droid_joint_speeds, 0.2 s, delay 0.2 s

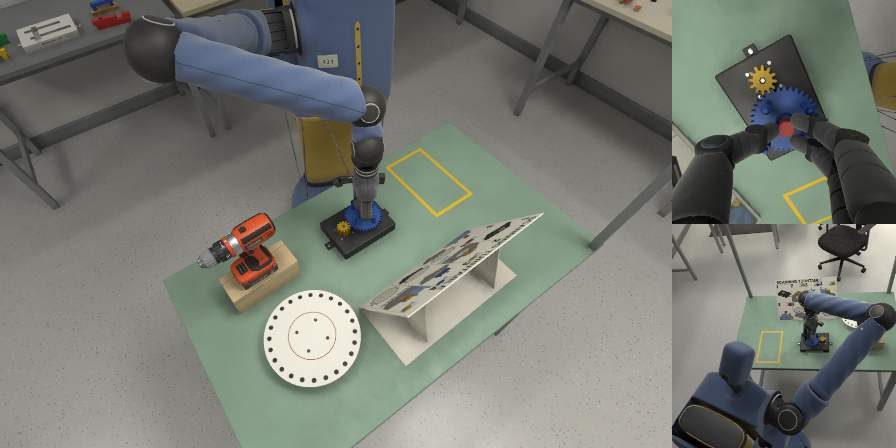R joints 121 27 -116 116 -68 24 7, 656 -71 953, -6 1 -100, -98 17 6, 13, tips 0 -18 175, 15 18 178, -15 19 177. Torso joints 580. Base. Camera 1276 -276 1853, -54 11 -83, 24 97 -3

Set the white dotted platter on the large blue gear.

[0.14, -0.02, -0.01, -0.11, -0.04, 0.18, -0.10, 0.90, 0.000, -0.011, 0.004, 0.000, 0.008, -0.001, 0.000, 0.000, 0.000, -0.002, 0.000, 0.000, 0.00]
